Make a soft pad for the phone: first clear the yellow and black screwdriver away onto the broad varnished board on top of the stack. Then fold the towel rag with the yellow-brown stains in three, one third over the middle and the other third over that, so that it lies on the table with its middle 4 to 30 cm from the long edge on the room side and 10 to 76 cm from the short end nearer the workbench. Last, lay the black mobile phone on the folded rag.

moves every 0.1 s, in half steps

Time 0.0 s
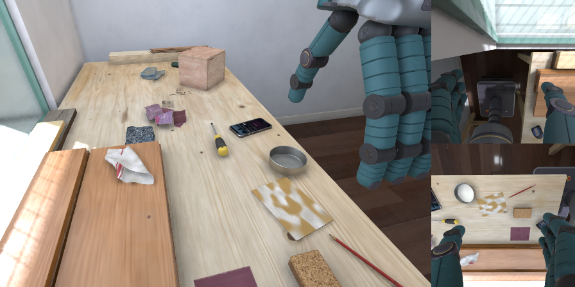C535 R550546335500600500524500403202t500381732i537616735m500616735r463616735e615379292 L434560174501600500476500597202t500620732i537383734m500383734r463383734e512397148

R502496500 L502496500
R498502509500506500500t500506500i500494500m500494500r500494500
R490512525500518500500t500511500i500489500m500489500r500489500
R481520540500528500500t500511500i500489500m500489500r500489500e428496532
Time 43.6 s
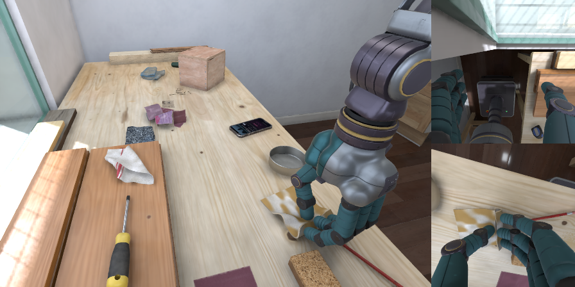C535 R562612335500600501547501412004t500464732i537505729m500496722r463504729e618428337 L434560173501600500476500597202t500620732i537383734m500383734r463383734e512397148

hold
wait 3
Ri500492495r500493495
hold
Ri500493495r500493495
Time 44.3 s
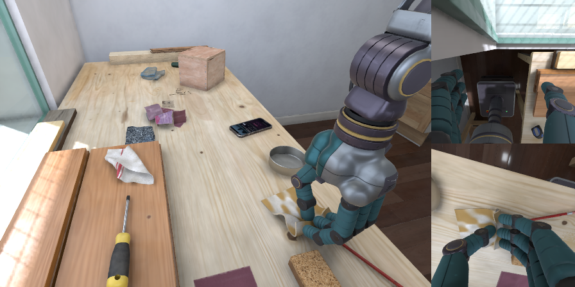C535 R562612335500600501547501412002t500465732i537500726m500496722r463500726e618428337 L434560174501600500476500597202t500620732i537383734m500383734r463383734e512397148

Ri500496496r500495496
Ri500497496r500496496
Ri500497497
hold
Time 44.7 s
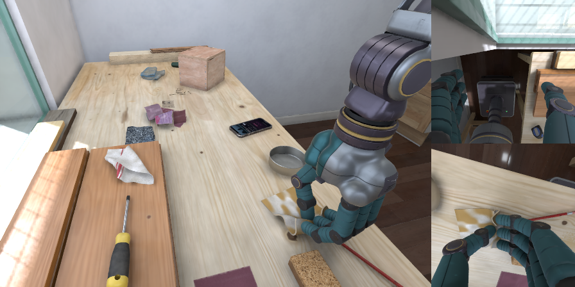C535 R562612335500600501547501412002t500465732i537494721m500496722r463494720e618428337 L434560173501600500476500597202t500620732i537383734m500383734r463383734e512397148

hold
hold
Rt500512501m500498498
hold
R503500497t500514500
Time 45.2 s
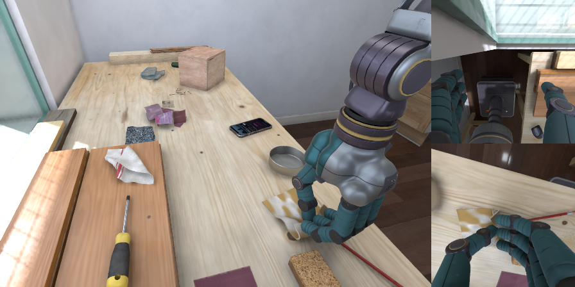C535 R562611335500600501547501412000t500472733i537494720m500495721r463494720e618428337 L434560173501600500476500597202t500620732i537383734m500383734r463383734e512397148

Rt500510499
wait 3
Rm500496498
hold
hold
Rt500491498i500505504m500513507r500513507
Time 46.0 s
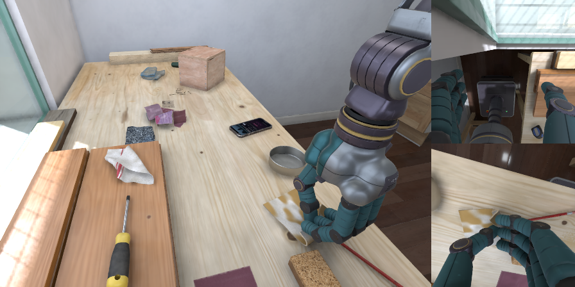C535 R562611335500600501547501412000t500476734i537494720m500498722r463494720e618428337 L434560173501600500476500597202t500620732i537383734m500383734r463383734e512397148

hold
Rt500489499m500513507r500513507
Rt500485500m500513505r500514506
Rt500484501m500513504r500513505
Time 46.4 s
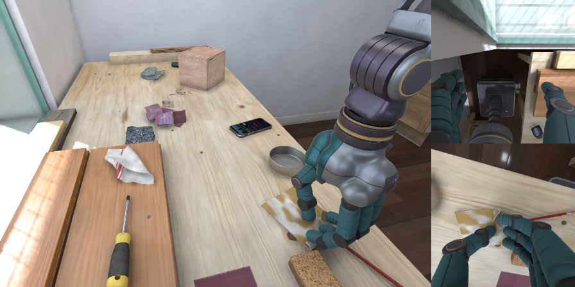C535 R562612334500600500547500412023t500464731i537498724m500515731r463513730e618428337 L434560174501600500476500597202t500620732i537383734m500383734r463383734e512397148

Rt500483500m500512503r500512503
Rt500486500m500511502r500511502
Rm500511502r500511502
Rm500512502r500511502
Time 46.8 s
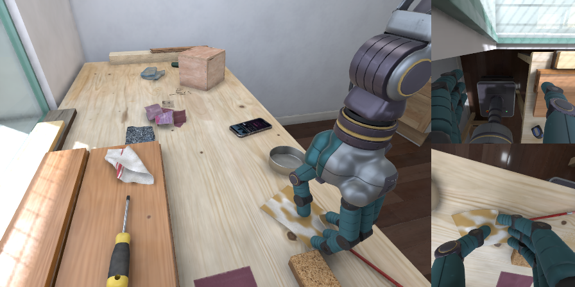C535 R562612334500600500547500412047t500451731i537498724m500526732r463525733e618428337 L434560174501600500476500597202t500620732i537383734m500383734r463383734e512397148

Rm500512502r500511502
Rm500511502r500511502
Rr500509501
hold
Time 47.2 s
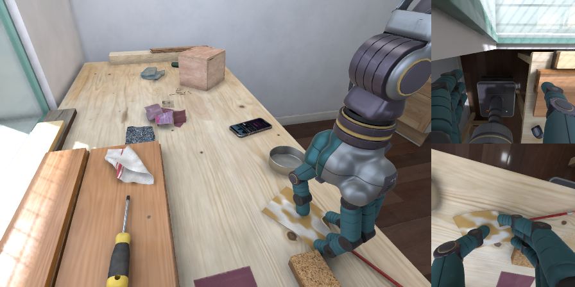C535 R562612335500600500547500412059t500449731i537498724m500536734r463534734e618428337 L434560174501600500476500597202t500620732i537383734m500383734r463383734e512397148

hold
hold
hold
R503492497
R503484497
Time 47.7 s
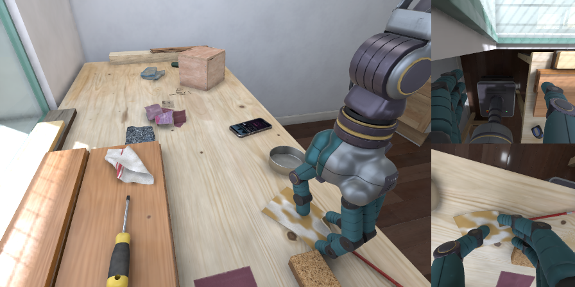C535 R562611334500600500547500412060t500449731i537498724m500537734r463537734e618428337 L434560174501600500476500597202t500620732i537383734m500383734r463383734e512397148

R502480500502498501500
R502482500
R502488500502500501500
hold
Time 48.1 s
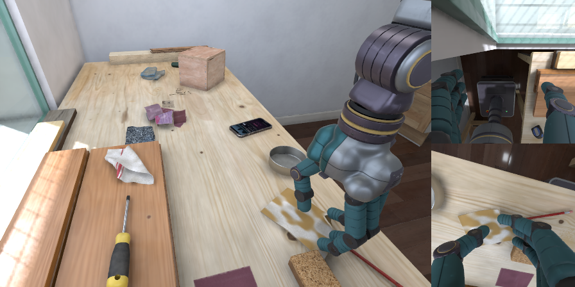C535 R562608334499600501547501412062t500448731i537498724m500538735r463538734e618425335 L434560173501600500476500597202t500620732i537383734m500383734r463383734e512397148

hold
hold
Rt500479500i500514506m500498500r500498500
hold
Rt500483500i500513505
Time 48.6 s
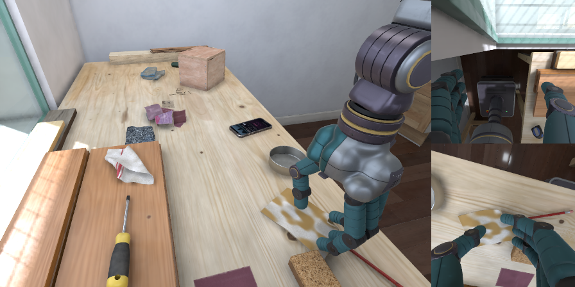C535 R562609335499600501547502412074t500434732i537508729m500537735r463537734e618425335 L434560174501600500476500597202t500620732i537383734m500383734r463383734e512397148

Ri500512504
Ri500512503
Ri500511502
Ri500511502
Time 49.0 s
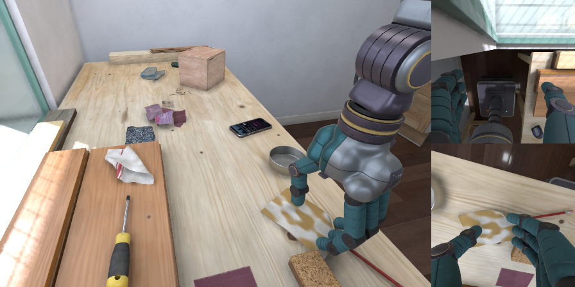C535 R562609335499600501547502412080t500428732i537522733m500536734r463536734e618425335 L434560174501600500476500597202t500620732i537383734m500383734r463383734e512397148

Ri500511501
Ri500511501
Ri500507501
hold
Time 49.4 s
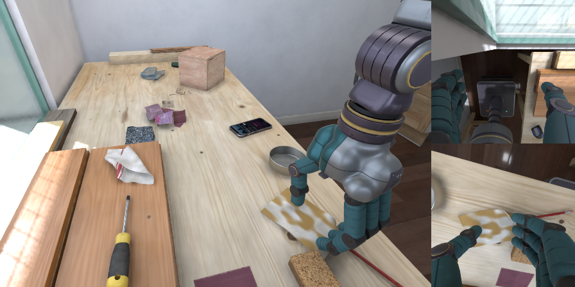C535 R562609335499600501547502412080t500428732i537534734m500536734r463536734e618425335 L434560174501600500476500597202t500620732i537383734m500383734r463383734e512397148

hold
R501476498
R500456500500502500500
R496442507500516500500
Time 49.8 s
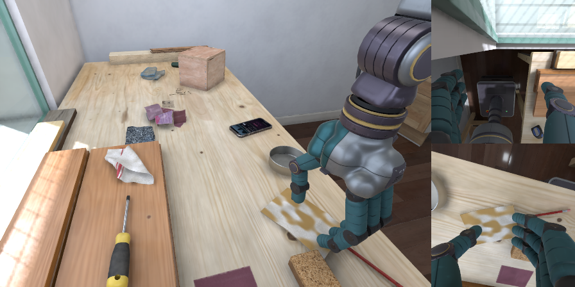C535 R562605335499600502547502412080t500428732i537536735m500536734r463536734e617420333 L434560174501600500476500597202t500620732i537383734m500383734r463383734e512397148

R489446515498534500500
R484460518498560500500
R482478521500582500500
R481490523500594500500
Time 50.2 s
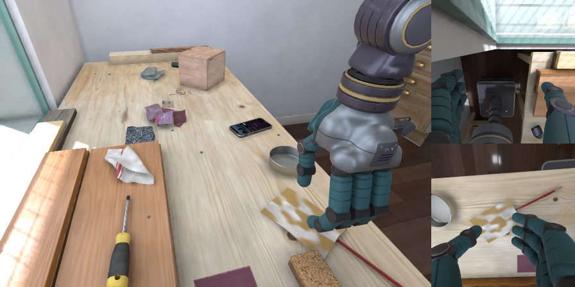C535 R559597338500600501510501401080t500428732i537536735m500536734r463536734e614413330 L434560173501600500476500597202t500620732i537383734m500383734r463383734e512397148

R480492526500596502500e499514511
R478492526500594502500e492512510
R478492526500592500500e489512513
R477494524500592500500e487516515
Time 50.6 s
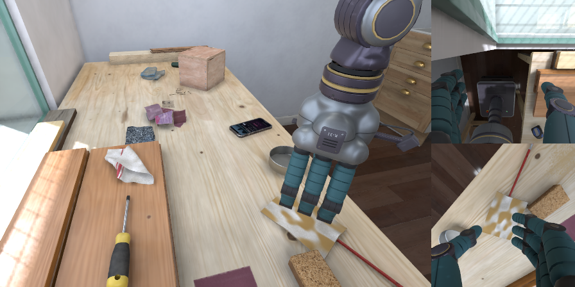C535 R554596343501600501445501417080t500428732i537536735m500536734r463536734e614416331 L434560173501600500476500597202t500620732i537383734m500383734r463383734e512397148

R476496527500592500500e483514516
R478500526500592502500e483516516
R478500528500592502500e481514515
R478500526500594500500
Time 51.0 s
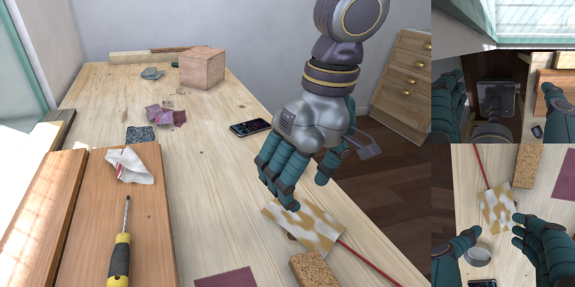C535 R549596349501600500405501469080t500428732i537536735m500536734r463536734e610418334 L434560174501600500476500597202t500620732i537383734m500383734r463383734e512397148

R476502527500594500500
R476504527500592502500
R478504526500590502500
R481504525500586502500
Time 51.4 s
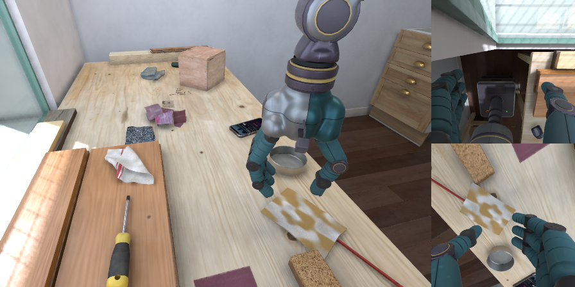C535 R544598355502600499407502536080t500428732i537536735m500536734r463536734e606420337 L434560174501600500476500597202t500620732i537383734m500383734r463383734e512397148

R482502521502576500500
R487500515502558500500
R490498511502538501500
R497498505500520502500
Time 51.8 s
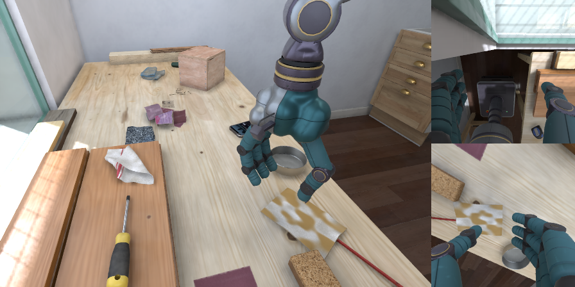C535 R540599359502600499431502573080t500428732i537536735m500536734r463536734e602421339 L434560174501600500476500597202t500620732i537383734m500383734r463383734e512397148

hold
hold
hold
hold
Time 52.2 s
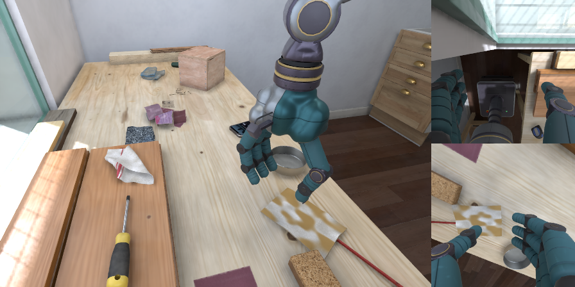C535 R540599359501600499433502575080t500428732i537536735m500536734r463536734e602422339 L434560173501600500476500597202t500620732i537383734m500383734r463383734e512397148

hold
R502496500
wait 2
Rm500494501
hold
Rm500494501
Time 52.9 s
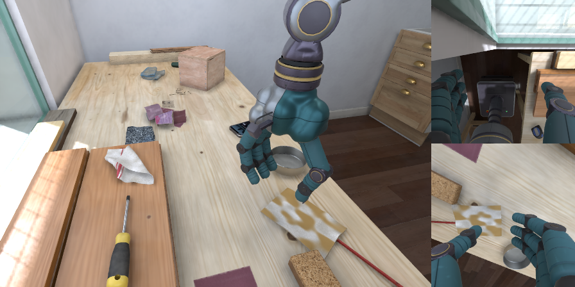C535 R540599359501600499433502574076t500428732i537536735m500531735r463536734e602422339 L434560174501600500476500597202t500620732i537383734m500383734r463383734e512397148

Rm500493501
Rm500492500
Rm500491499
Rm500490498
